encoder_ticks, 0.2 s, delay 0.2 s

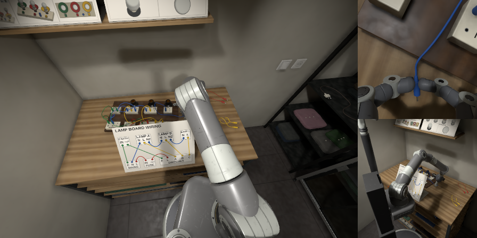R joints -41 68 -31 74 37 69 -70, 628 314 11, -15 24 -96, 77 64 4, 4, tips 0 -16 157, 30 117 164, 0 11 159, -30 117 164. Torso joints 837. Base. Head 16 55. Camera 9 176 875, 55 16 -82, 27 -96 0
1586,2825,1695,2890,2471,2833,1255,4,0,-16,157,30,117,164,0,11,159,-30,117,164,837,0,0,2048,2228,2675

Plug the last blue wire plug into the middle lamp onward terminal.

1586,2827,1695,2888,2469,2834,1257,0,0,-7,152,30,107,170,0,-4,151,-30,107,170,837,0,0,2048,2227,2675
